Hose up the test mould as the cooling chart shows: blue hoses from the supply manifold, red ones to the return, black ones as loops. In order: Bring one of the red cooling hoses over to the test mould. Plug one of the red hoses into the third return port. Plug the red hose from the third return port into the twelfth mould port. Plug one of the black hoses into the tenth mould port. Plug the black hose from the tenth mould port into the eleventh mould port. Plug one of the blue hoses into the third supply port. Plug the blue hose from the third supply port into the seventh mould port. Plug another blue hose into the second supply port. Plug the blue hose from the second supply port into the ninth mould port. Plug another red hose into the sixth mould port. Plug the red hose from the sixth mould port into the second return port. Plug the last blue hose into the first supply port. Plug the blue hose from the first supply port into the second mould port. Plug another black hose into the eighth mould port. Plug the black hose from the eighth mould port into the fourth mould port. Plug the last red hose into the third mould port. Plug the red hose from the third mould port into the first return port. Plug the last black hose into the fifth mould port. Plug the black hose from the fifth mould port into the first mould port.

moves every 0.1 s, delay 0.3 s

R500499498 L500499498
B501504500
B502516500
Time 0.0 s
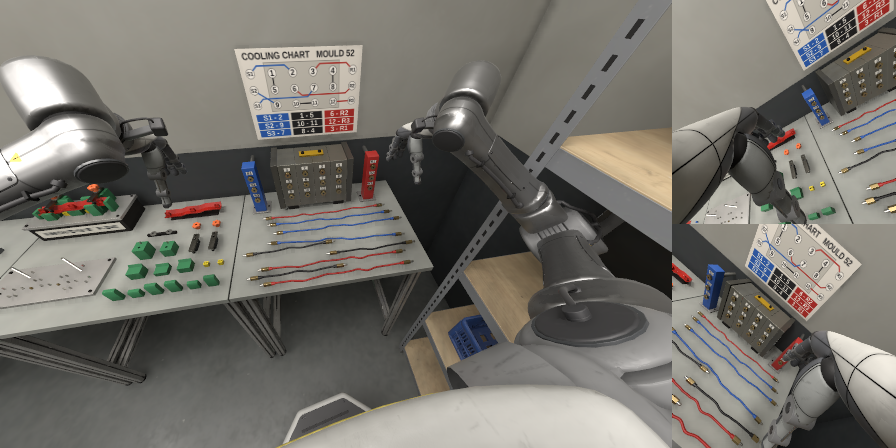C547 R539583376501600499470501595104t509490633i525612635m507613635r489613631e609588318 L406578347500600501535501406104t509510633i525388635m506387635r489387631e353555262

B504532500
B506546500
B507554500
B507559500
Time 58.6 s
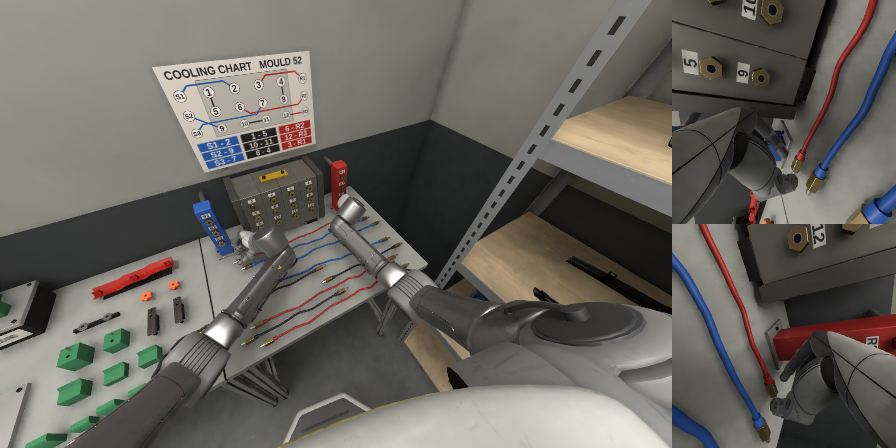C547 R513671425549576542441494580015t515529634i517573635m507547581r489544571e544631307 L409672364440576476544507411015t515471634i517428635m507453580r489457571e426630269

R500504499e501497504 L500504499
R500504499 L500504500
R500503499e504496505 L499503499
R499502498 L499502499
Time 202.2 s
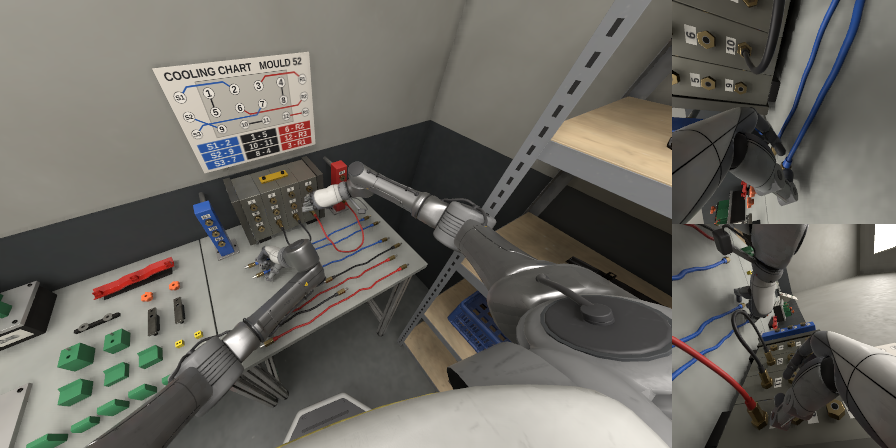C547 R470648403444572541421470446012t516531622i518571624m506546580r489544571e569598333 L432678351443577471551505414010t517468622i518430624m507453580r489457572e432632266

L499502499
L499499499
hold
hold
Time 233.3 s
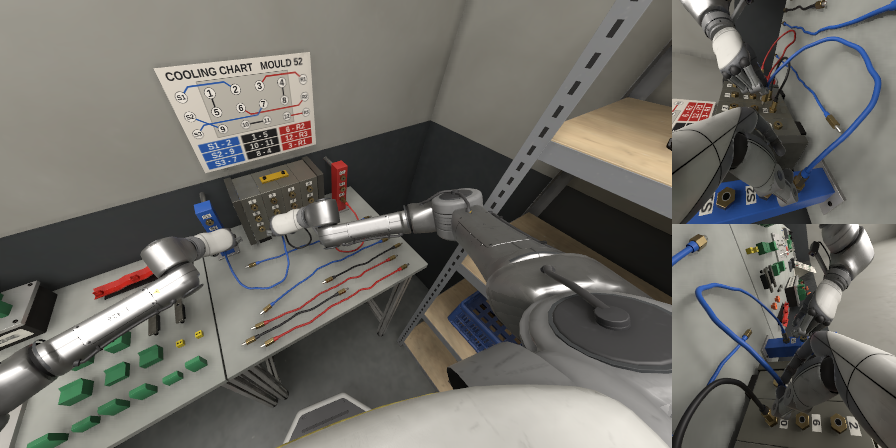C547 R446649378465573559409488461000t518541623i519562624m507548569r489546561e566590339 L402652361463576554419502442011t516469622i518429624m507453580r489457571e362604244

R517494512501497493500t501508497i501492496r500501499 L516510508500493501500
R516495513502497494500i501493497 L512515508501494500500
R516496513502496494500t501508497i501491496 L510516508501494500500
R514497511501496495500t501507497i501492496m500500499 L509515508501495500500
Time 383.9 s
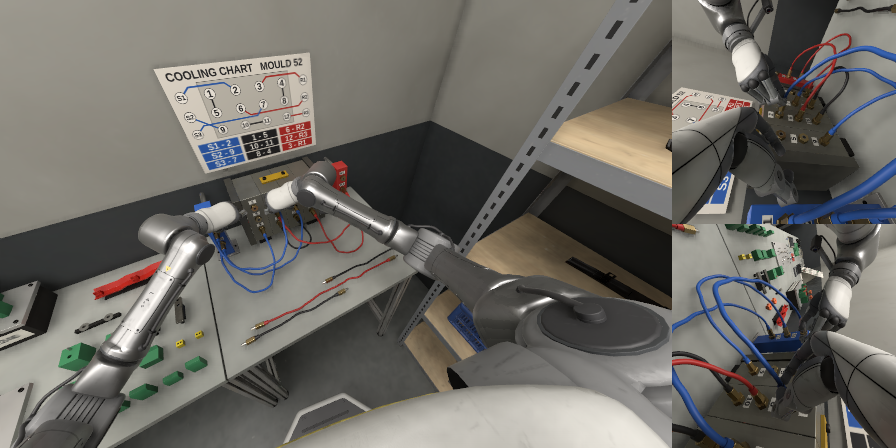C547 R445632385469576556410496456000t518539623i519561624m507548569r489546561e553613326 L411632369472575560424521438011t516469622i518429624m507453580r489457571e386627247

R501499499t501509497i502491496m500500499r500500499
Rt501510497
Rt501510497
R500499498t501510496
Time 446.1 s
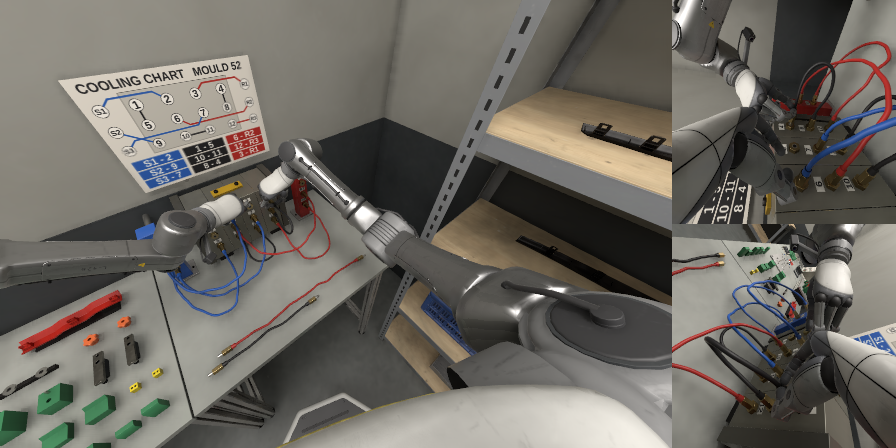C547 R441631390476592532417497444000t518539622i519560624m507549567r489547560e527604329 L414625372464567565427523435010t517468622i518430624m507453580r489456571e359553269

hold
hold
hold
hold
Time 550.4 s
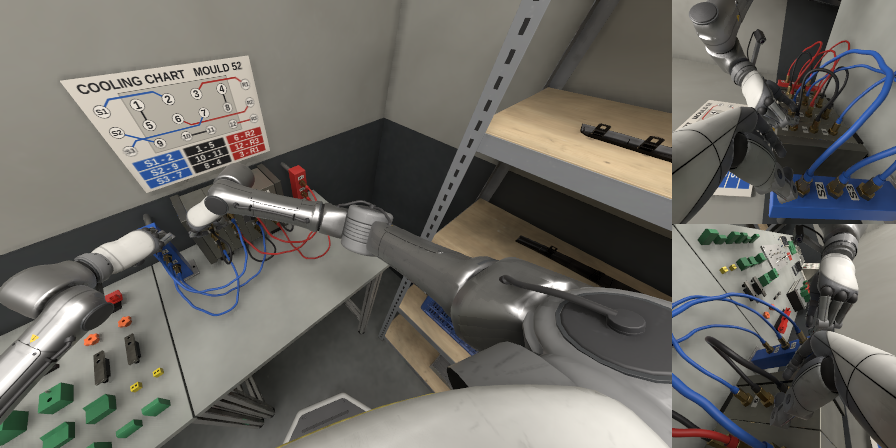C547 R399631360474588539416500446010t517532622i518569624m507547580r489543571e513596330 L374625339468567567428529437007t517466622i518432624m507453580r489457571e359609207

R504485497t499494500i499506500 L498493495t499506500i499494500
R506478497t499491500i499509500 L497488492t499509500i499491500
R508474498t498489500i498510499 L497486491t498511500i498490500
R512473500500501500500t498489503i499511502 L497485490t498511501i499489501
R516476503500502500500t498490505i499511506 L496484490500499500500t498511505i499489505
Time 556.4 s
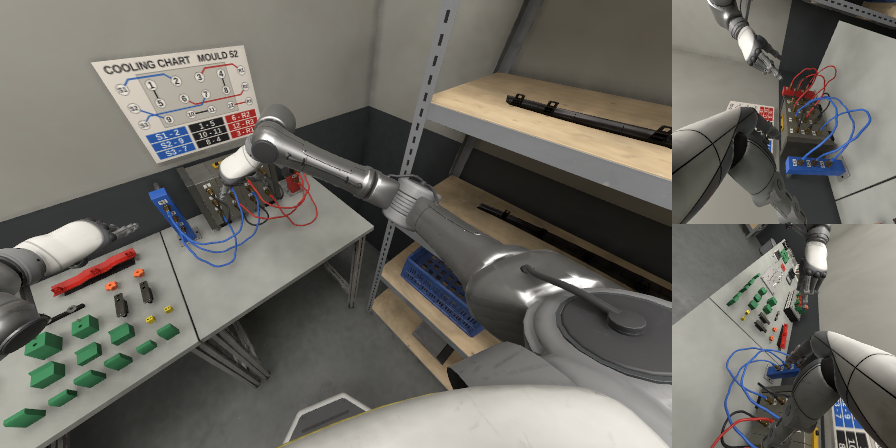C547 R430600371480589541410500456074t509490633i517612634m506547580r489543571e539587341 L367604323456570556440524423074t509510633i516388634m507453581r489457571e353597197

hold
hold
hold
hold
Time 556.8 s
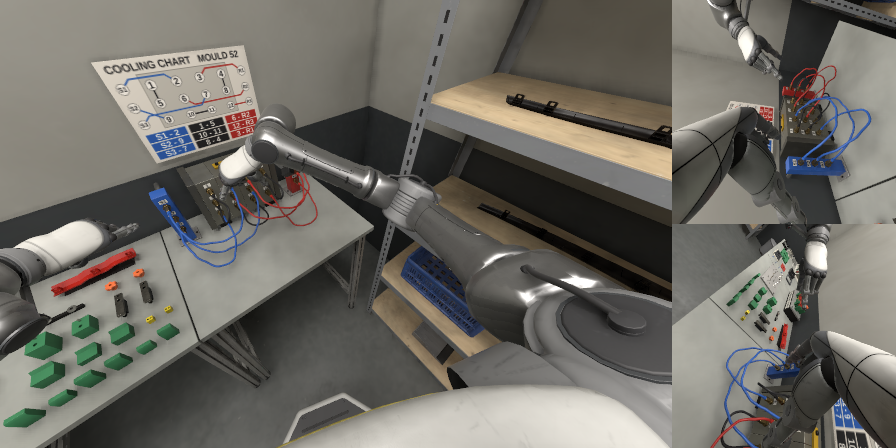C547 R430600371480589541410500456074t509490633i517612634m506547580r489543571e539587341 L367604323456570556440524423074t509510633i516388634m507453581r489457571e353597197

done
